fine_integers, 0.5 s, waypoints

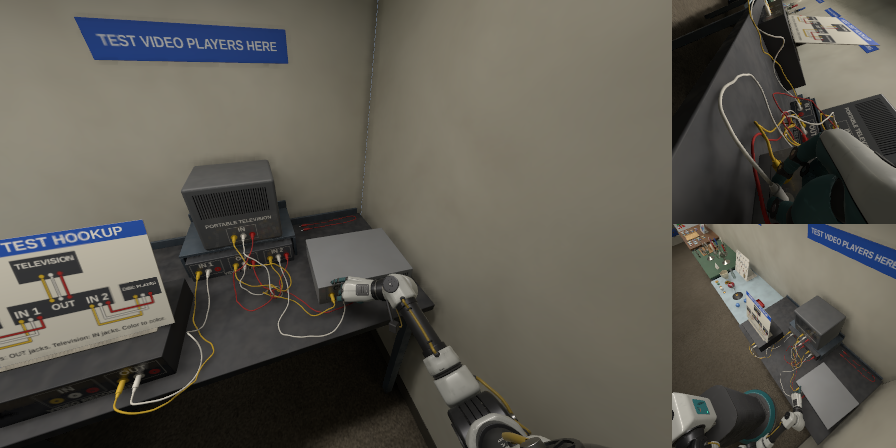R 543 -250 47, 60 12 -79, 21 93 30, 0, tips 17 37 124, 22 60 125, 5 40 64, -10 38 59, -30 94 107. Base. Head -21 32. Camera 86 -37 688, 77 -31 -56, -37 -93 1
54268,-24962,4675,3902,24767,2951,0,1656,3739,12434,2193,6012,12524,543,4031,6422,-993,3810,5904,-2962,9445,10703,0,0,0,-3738,5646

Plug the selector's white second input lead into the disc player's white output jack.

54263,-25014,4407,3907,24891,2865,0,1773,4331,12261,2093,5312,12224,540,4022,6420,-996,3834,5971,-2799,9159,10799,-4,-5,-1,-3740,5647
